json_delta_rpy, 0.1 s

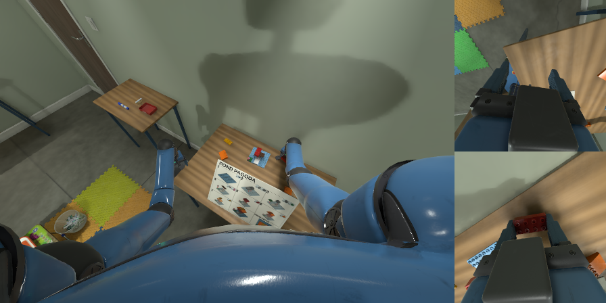R 543 -480 791, 10 -18 -98, -87 -49 0, 63. L 538 219 877, -1 0 -100, 41 -91 0, 84. Base. Camera 99 -10 1704, 52 -7 -85, -14 -99 0

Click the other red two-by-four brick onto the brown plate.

{"right": {"position": {"x": 0.5, "y": 4.5, "z": 5.6}, "rotation": {"roll": 0.0, "pitch": 0.0, "yaw": 2.9}, "grip": 0.53}}
